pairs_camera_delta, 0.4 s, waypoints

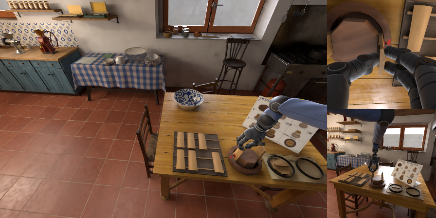R 525 245 880, -9 74 67, -99 -13 1, 5, tips 0 -14 177, 15 14 178, -15 14 178. Base. Camera 1743, -1 -75 -66

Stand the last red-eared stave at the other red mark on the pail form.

position x=+0 y=+0 z=+0 rotation rx=-0.1 ry=+0.4 rz=-0.4 grip=+9 thumb thumb_x=+0 thumb_y=-5 thumb_z=+0 index index_x=+0 index_y=+5 index_z=+0 middle middle_x=+0 middle_y=+5 middle_z=+0 | base forward=+0 left=+0 turn_left=+0.0
